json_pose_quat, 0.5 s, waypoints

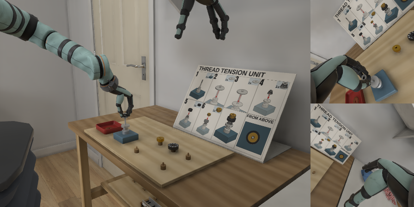R 510 38 382, 0 0 -100, 100 0 0, 81, tips 13 -10 103, 18 89 104, 3 89 105. L 427 414 113, 0 0 -100, -89 -46 0, 11, tips 12 -27 104, 20 -50 106, 5 -52 105. Base. Camera 234 -437 367, 33 91 -24, 94 -35 -1
{"right": {"position": [0.510, 0.038, 0.382], "rotation": [0.002, -0.707, -0.707, 0.001], "gripper": 0.081, "thumb": [0.013, -0.010, 0.103], "index": [0.018, 0.089, 0.104], "middle": [0.003, 0.089, 0.105]}, "left": {"position": [0.427, 0.414, 0.113], "rotation": [0.001, 0.854, -0.521, -0.002], "gripper": 0.011, "thumb": [0.012, -0.027, 0.104], "index": [0.020, -0.050, 0.106], "middle": [0.005, -0.052, 0.105]}, "base": [0.000, 0.000, 0.000]}

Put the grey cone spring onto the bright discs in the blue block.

{"left": {"position": [0.426, 0.414, 0.103], "gripper": 0.000, "thumb": [0.014, -0.038, 0.101], "index": [0.019, -0.045, 0.104], "middle": [0.005, -0.048, 0.103]}}
